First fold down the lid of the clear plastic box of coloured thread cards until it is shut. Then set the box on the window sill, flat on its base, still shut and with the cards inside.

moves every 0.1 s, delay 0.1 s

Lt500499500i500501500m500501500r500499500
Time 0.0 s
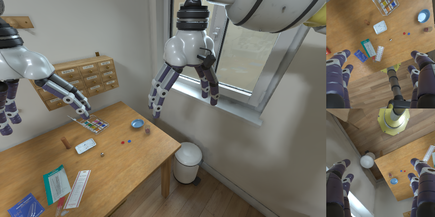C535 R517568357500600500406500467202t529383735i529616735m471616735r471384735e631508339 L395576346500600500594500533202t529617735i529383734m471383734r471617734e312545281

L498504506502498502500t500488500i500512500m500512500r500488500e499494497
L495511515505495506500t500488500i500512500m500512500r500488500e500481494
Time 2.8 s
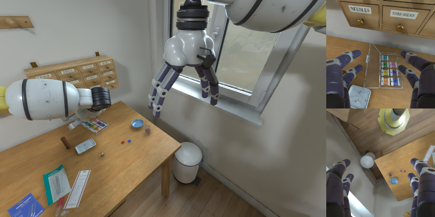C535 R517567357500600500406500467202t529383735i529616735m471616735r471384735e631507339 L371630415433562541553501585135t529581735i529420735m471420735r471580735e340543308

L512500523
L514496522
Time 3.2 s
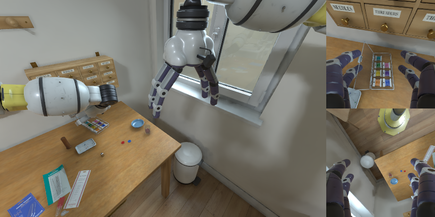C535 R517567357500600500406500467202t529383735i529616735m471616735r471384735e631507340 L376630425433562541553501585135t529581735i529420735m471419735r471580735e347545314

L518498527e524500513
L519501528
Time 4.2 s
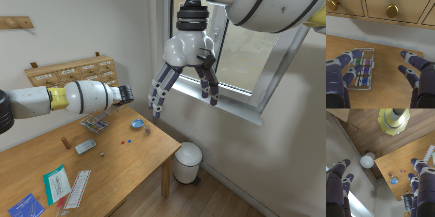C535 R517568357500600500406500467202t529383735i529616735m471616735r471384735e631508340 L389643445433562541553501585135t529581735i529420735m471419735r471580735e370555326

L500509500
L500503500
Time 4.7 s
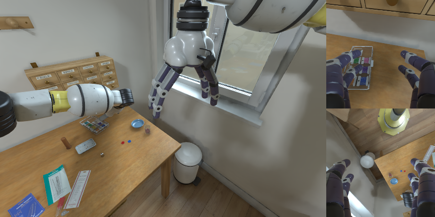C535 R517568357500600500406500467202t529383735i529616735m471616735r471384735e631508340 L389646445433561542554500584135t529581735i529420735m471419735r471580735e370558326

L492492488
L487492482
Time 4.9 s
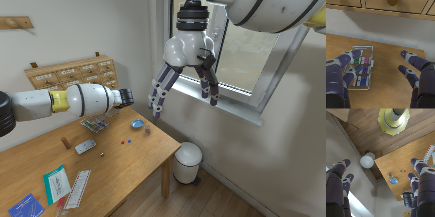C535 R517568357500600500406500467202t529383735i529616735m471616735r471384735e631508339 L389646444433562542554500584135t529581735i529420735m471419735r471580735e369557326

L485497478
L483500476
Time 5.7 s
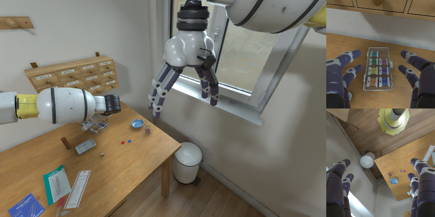C535 R517568357500600500406500467202t529383735i529616735m471616735r471384735e632508340 L377645427434561544555499584135t529581735i529420735m471419735r471580735e349553316

L500518500
L500510500
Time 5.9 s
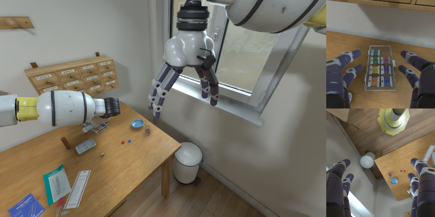C535 R517568357500600500406500467202t529383735i529616735m471616735r471384735e631508339 L376649426434562543554499584135t529581735i529420735m471419735r471580735e349555316

L500504500
hold
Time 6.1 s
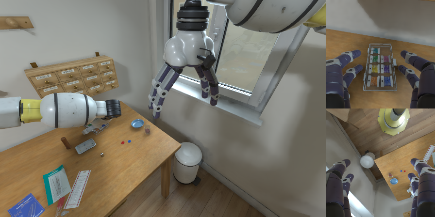C535 R517568357500600500406500467202t529383735i529616735m471616735r471384735e631508339 L376652426434561543554500584135t529581735i529420735m471419735r471580735e350557317

hold
Lt500491500i500505500m500505500r500495500
Lt500485500i500511500m500511500r500489500
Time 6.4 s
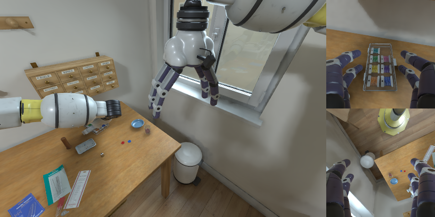C535 R517568357500600500406500467202t529383735i529616735m471616735r471384735e631508339 L376652426434562543554500584135t529581735i529420735m471419735r471580735e350557317

Li500511500m500511500r500489500
Lt500495500i500511500m500511500r500489500
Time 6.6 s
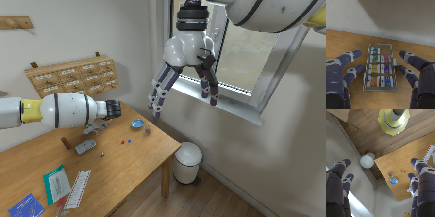C535 R517568357500600500406500467202t529383735i529616735m471616735r471384735e631508340 L376652426434562543554500584122t529572735i529425735m471424735r471575735e350557317

Lt500498500i500512500m500512500r500488500
Lt500490500i500512500m500512500r500488500
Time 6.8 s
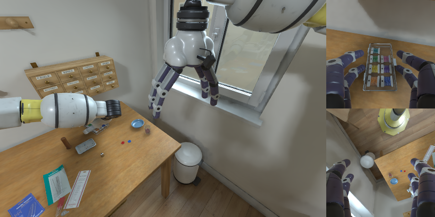C535 R517568357500600500406500467202t529383735i529616735m471616735r471384735e631508339 L376652426434562543554500584110t529567735i529432735m471431735r471569735e350557317

Lt500489500i500505500m500499500r500501500
Lt500495500i500505500
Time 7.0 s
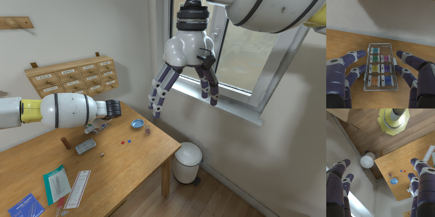C535 R517568357500600500406500467202t529383735i529616735m471616735r471384735e631508340 L376652426434562543554500584099t529564735i529439735m471436735r471563735e350557317

Lt500500499i500502499m500502499r500498499
Lt500494498i500511498m500513498r500487498
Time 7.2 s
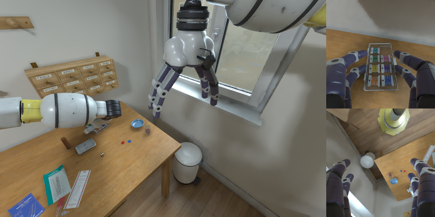C535 R517568357500600500406500467202t529383735i529616735m471616735r471384735e631508340 L376652426434562543554500584090t529557735i529441735m471435735r471565735e350557317

Lt500484497i500523496m500526496r500474496
Lt500476495i500534492m500538493r500462493
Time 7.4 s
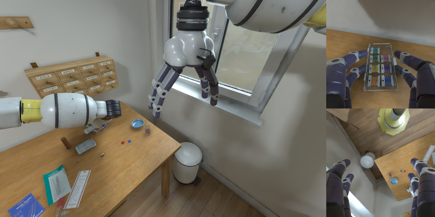C535 R517568357500600500406500467202t529383735i529616735m471616735r471384735e631508339 L376652426434562543554500584085t529556734i529445734m471436734r471563734e350557317

hold
Lt500513503i500480504m500509500r500491500
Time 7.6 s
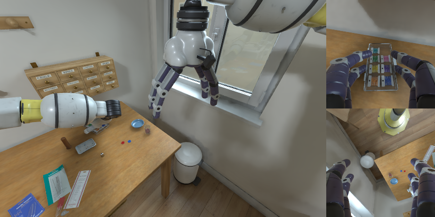C535 R517568357500600500406500467202t529383735i529616735m471616735r471384735e631508339 L376652426434562543554500584051t529541732i529465730m471438734r471562734e350557317

Lt500520505m500510501r500490501
Lm500512500r500488500
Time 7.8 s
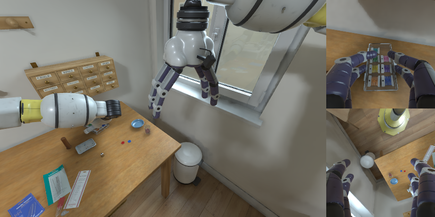C535 R517568357500600500406500467202t529383735i529616735m471616735r471384735e631508339 L376652426434562543554500584042t529538731i529471729m471438734r471562734e350557317

Lm500514500r500486500
Lm500516499r500485499
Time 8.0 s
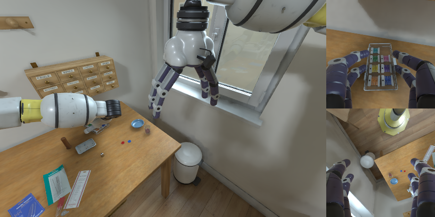C535 R517568357500600500406500467202t529383735i529616735m471616735r471384735e631508340 L376652426434562543554500584081t529554735i529447734m471437735r471563735e350557317

Lm500517499r500483499
Lm500519498r500482498
Lm500520498r500480498
L501499499m500521497r500479497
L505490494500501500500m500523497r500478497
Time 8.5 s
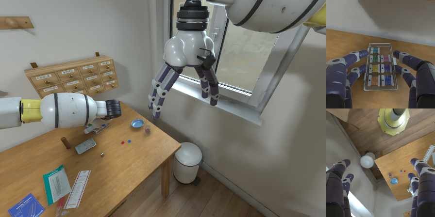C535 R517568357500600500406500467202t529383735i529616735m471616735r471384735e631508340 L376652426434562543554500584083t529554735i529446734m471437736r471562736e350557317

L511481489500503500500m500524497r500476497e495483495
L518480481500506500500m500526496r500475496
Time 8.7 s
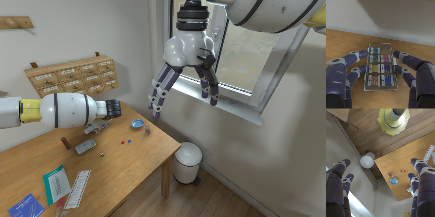C535 R517568357500600500406500467202t529383735i529616735m471616735r471384735e631508339 L377650425434562543554500584083t529554735i529445734m471438735r471562736e350556316

L523489475500509500500m500527496r500474496
L525496473499511500500m500528495r500472495
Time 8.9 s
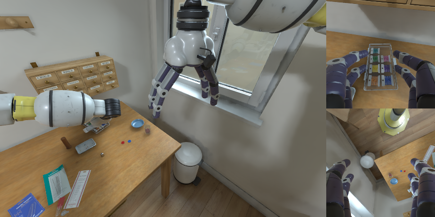C535 R517568357500600500406500467202t529383735i529616735m471616735r471384735e631508340 L381645421436561546558499581083t529554735i529445734m471438735r471562736e348551315

L526498474499513500500m500529495r500471495
L530497474499516500500m500531494r500470494
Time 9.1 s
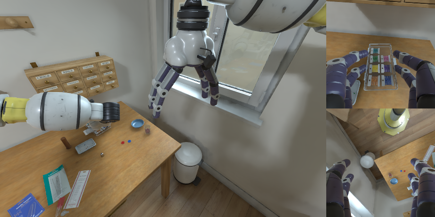C535 R517568357500600500406500467202t529383735i529616735m471616735r471384735e632508339 L387645416441561552565499576083t529554735i529445734m471438735r471562735e345549313

L535498472499520500500m500532494r500468494
L537498472499522500500m500533493r500467493
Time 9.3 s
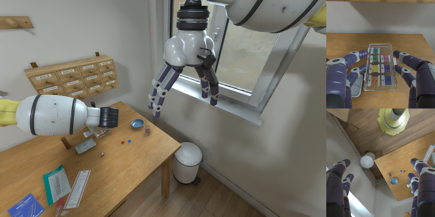C535 R517568357500600500406500467202t529383735i529616735m471616735r471384735e631508339 L393644410447561559574499567083t529554735i529445734m471438735r471562735e341548310

L538499473499523499500m500535493r500466493e481491484
L538499474499524499500m500536493r500465493e481490483
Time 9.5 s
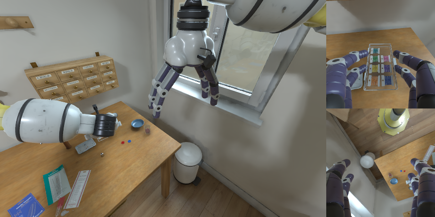C535 R517568357500600500406500467202t529383735i529616735m471616735r471384735e631508339 L402643405457561567584500554084t529554735i529445734m471438735r471562735e338546307

L539499474499525499500m500537492r500463492e480492482
L538498475499525499500m500538492r500462492e480494481
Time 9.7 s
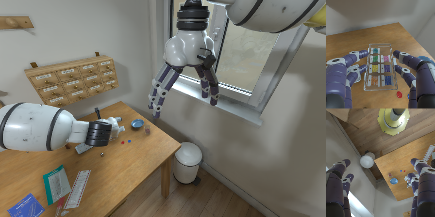C535 R517568357500600500406500467202t529383735i529616735m471616735r471384735e632508339 L411643399470561573592500538084t529554735i529445734m471438735r471562735e334544304

L539499475499526499500m500540491r500461491e477497479
L538499477499526499500m500541491r500460491e478497479
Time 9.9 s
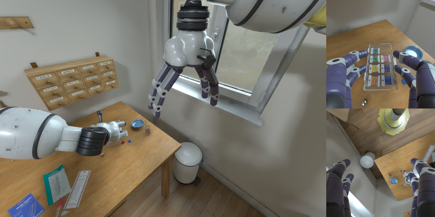C535 R517568357500600500406500467202t529383735i529616735m471616735r471384735e632508339 L419643394483561577598500521084t529554735i529445734m471438735r471562735e330543301

L537498477499526499500m500542490r500459490e480497479
L539498476499527499500m500543490r500457490
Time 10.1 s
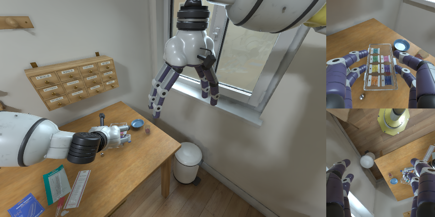C535 R517568357500600500406500467202t529383735i529616735m471616735r471384735e632508339 L428643389497561579600501503084t529554735i529445734m471438735r471562735e327542297

L538498476499527498500m500544489r500456489e475513476
L538498477499526498500m500546489r500455489e474524477
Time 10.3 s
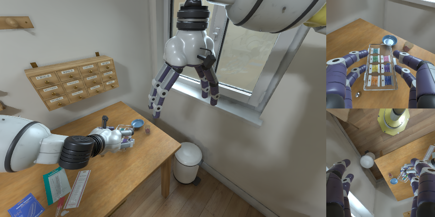C535 R517568357500600500406500467202t529383735i529616735m471616735r471384735e631508340 L437642384512561578599501484084t529554735i529445734m471438735r471562735e323541294

L537498479500526498500m500547488r500454489e478521480
L538499479500526498500m500548487r500453488e481517483
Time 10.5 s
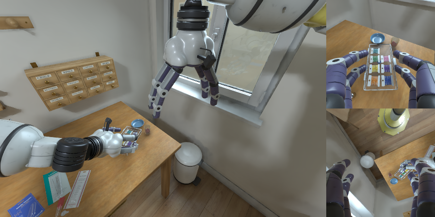C535 R517568357500600500406500467202t529383735i529616735m471616735r471384735e632508339 L446642379526562574594501466084t529554735i529445734m471438735r471562735e318546290

L536499480500525498500m500549487r500452488e486513487
L532500482500524498500m500550486r500451487e490512490
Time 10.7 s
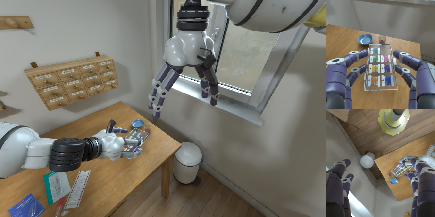C535 R517568357500600500406500467202t529383735i529616735m471616735r471384735e631508339 L455642374539562568586501450084t529554735i529445734m471438735r471562735e315549287

L529502484500522498500m500551486r500450486e495504495
L525505487500519498500m500552486r500449486e501495501
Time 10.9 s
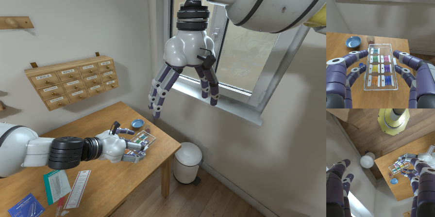C535 R517568357500600500406500467202t529383735i529616735m471616735r471384735e631508339 L462642370550562560576501436084t529554735i529445734m471438735r471562735e314551286

L520509490499516498500r500448486e504496504
L511513494499511499500m500553486r500447486e500506502
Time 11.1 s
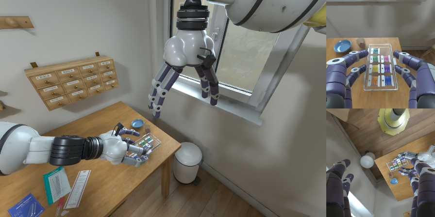C535 R517567357500600500406500467202t529383735i529616735m471616735r471384735e631508340 L468643366558562553567501426084t529554735i529445734m471438735r471562735e315550287

L503515498500507499500m500554485r500446485
L500515500m500555485r500445485
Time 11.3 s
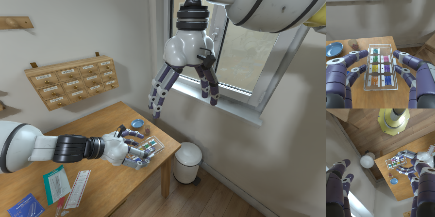C535 R517568357500600500406500467202t529383735i529616735m471616735r471384735e631508339 L471646365563562547560500420084t529554735i529445734m471438735r471562735e315550287

L500513501
L500509500
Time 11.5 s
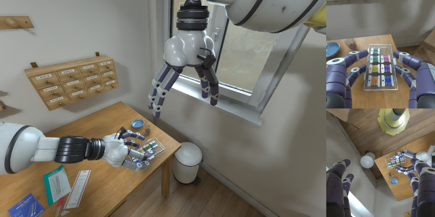C535 R517568357500600500406500467202t529383735i529616735m471616735r471384735e631508339 L472649365564561546558500418084t529554735i529445734m471438735r471562735e315553288

L499503500500500500500
hold
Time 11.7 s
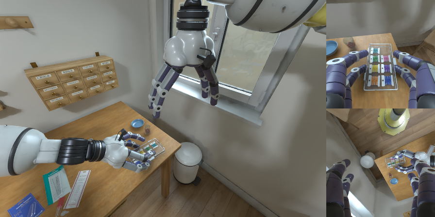C535 R517568357500600500406500467202t529383735i529616735m471616735r471384735e631508339 L472651364565561546558500418084t529554735i529445734m471438735r471562735e315555288

L500500500
hold
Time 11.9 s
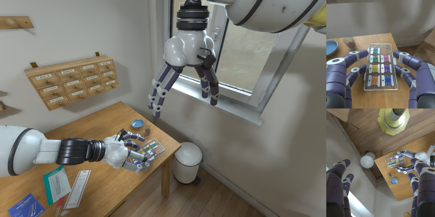C535 R517568357500600500406500467202t529383735i529616735m471616735r471384735e631508339 L472651365565561545557500418084t529554735i529445734m471438735r471562735e315555288

hold
Lt500508500i500492500m500548488r500452488
Lt500520500i500480500m500536492r500464492
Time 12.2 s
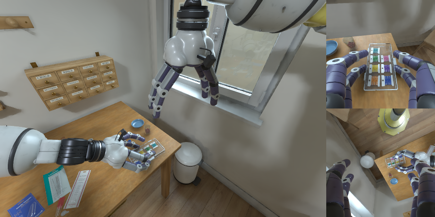C535 R517568357500600500406500467202t529383735i529616735m471616735r471384735e631508339 L472651365565561546558500418084t529554735i529445734m471438735r471562735e315555288

Lt500524500i500476500m500527495r500473495
Lm500524496r500476496
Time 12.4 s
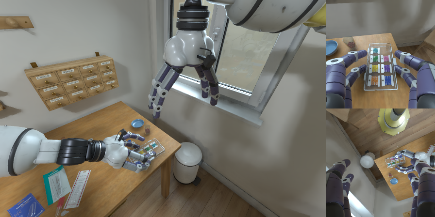C535 R517568357500600500406500467202t529383735i529616735m471616735r471384735e631508339 L472651365565561546558500418102t529564735i529437735m471438735r471562735e315555288

Lm500520497r500480497
Li500497500m500517498r500483498
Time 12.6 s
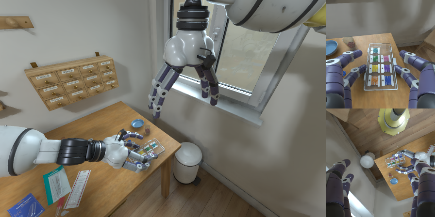C535 R517568357500600500406500467202t529383735i529616735m471616735r471384735e631508339 L472651365565561546558500418131t529579735i529422735m471438735r471562735e315555288

Lt500501500m500513498r500487498
Lm500510498r500490498
Lm500507499r500494499
Lm500503500r500497500
Lm500500499r500501500
